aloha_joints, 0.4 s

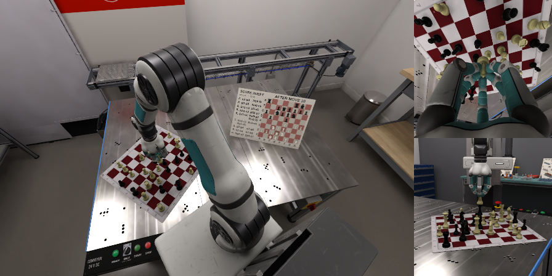R joints -7 31 114 0 35 -34, 537 58 151, 0 -1 -100, 75 66 0, 12, tips 0 -16 145, 16 -2 146, 7 9 145, -9 11 144, -9 -5 146. Torso joints 762. Base. Camera 4 143 902, 50 -36 -78, -58 -81 0
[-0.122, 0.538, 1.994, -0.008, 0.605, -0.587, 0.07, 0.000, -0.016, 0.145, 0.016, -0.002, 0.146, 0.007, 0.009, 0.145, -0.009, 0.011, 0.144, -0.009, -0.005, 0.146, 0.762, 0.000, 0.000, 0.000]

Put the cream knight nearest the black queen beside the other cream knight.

[-0.231, 0.687, 1.740, 0.000, 0.715, -0.505, 0.00, 0.000, -0.010, 0.142, 0.001, -0.005, 0.139, 0.000, 0.001, 0.139, -0.004, 0.007, 0.141, 0.001, 0.002, 0.139, 0.762, 0.000, 0.000, 0.000]
